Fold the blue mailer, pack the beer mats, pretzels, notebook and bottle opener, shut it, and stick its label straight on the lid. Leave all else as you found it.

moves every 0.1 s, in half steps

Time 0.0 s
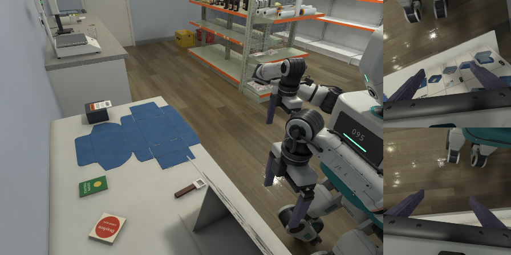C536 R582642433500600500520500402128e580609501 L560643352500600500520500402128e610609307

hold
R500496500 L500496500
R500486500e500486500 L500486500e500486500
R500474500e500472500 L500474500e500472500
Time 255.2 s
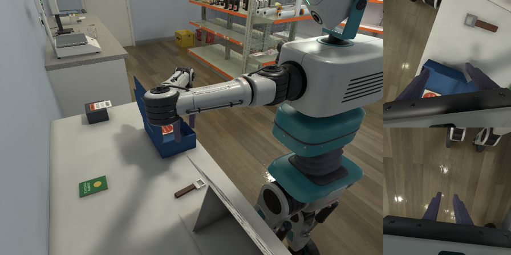C536 R608654524501600499409500460033e683583525 L492654448499600501451500413104e482576373

Re498506500 L510502413498466498500e542506414
L495502415498466498500e548504415
L483502418498464498500e553498419
L469504416498464498500e557498424
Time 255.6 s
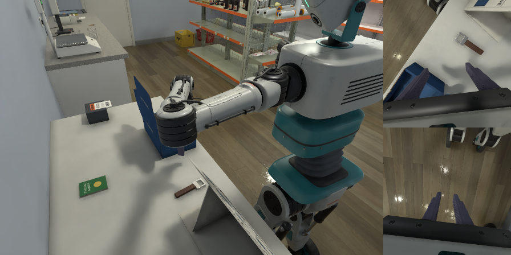C536 R608654524501600499409500460033e683584525 L491655429500600501477501403104e492577354

L459502417498466500500e560498432
L454502427498466502500e552498447
L453502434498464502500e543498460
L444504440500464504500e534498469
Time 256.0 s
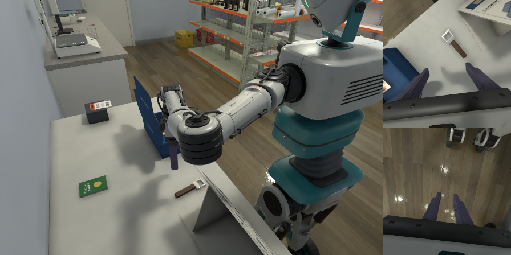C536 R608654524501600499409500460033e683584525 L481655412500600500504500400104e505577341

L436504441500466504500e526498479
L432506442498466504500e517500488
L432506442498466504500e511502491
L438506441497464506500e511500491
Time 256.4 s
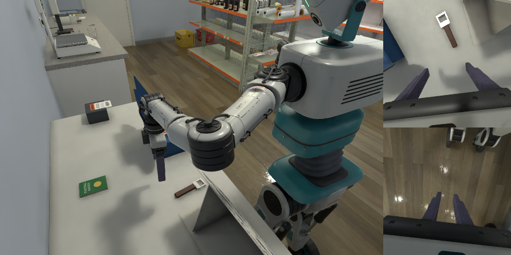C536 R608654524501600499409500460033e683584525 L466656399497600499530500405104e509577337

L446506438497464506500e513500491
L455504437497466506500e515500490
L461502435495466506500e513500489
L469500430495466506500
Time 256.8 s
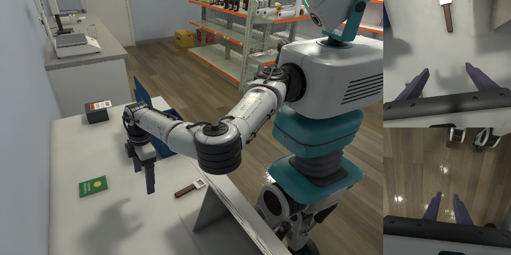C536 R608654524501600499409500460033e683584525 L456657385494600496555499417104e512577335

L476500425495466506500
L478500423493466505500
L480502423493466505500
L484502424495466506500e519502488
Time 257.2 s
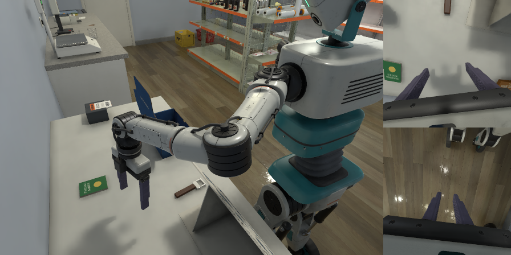C536 R608654524501600499409500460033e683584525 L451658368493599490575499434104e517575333

L490502422495466506500e521504488
L498502423496464504500e521500488
L504502424494464503500e523500488
L506502424494466503500
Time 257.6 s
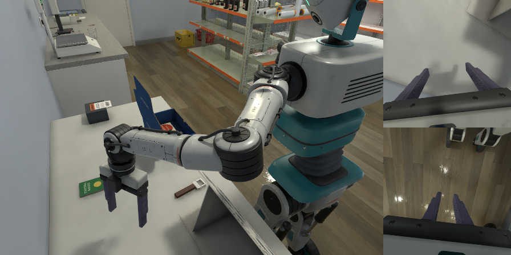C536 R608654524501600499409500460033e683584525 L450658351493599485590500457104e522576330

L508502422494466501500
L511504419494466501500
L515506417492466501500
L517506417492466501500
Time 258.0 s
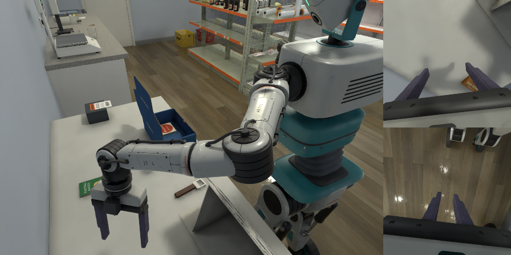C536 R608654524501600499409500460033e683584525 L452659332497598479598499483104e525575329

L519508416494466501500
L521506414494466501500e513508493
L523504416494466501500e511510495
L523508416494466499500
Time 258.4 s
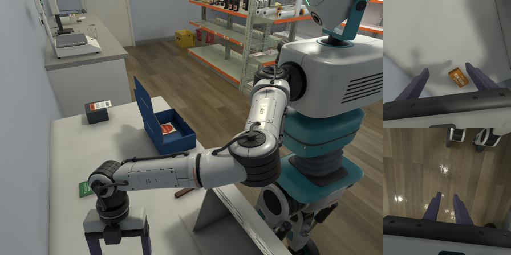C536 R608654524501600499409500460033e683584525 L457660314503597475600500509104e528576327

L523512414494466499500
L523514420494468499500
L522516430494470499500
L518514444496476500500
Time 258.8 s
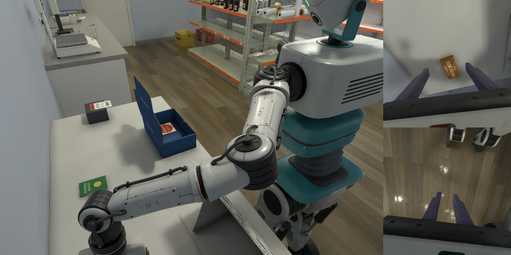C536 R608654524501600499409500460033e683584525 L462663296511596473594499534104e526579328

L514508459496484500500
L508504479498492500500
L503500494
hold
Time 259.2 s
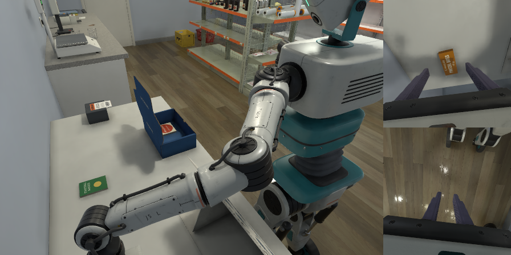C536 R608654524501600499409500460033e683584525 L464665290513595473591500542104e525580329

hold
hold
hold
L502506496498498500496
L505514490496496498500
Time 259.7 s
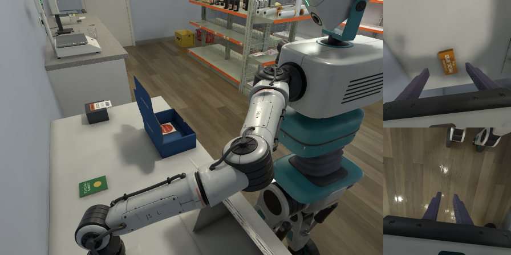C536 R608654524501600499409501460033e683584525 L465665290513595472591500542104e526580329

L505526489496494498500
L505534487496494498496
L506538485494494497500
L508540485494492497496
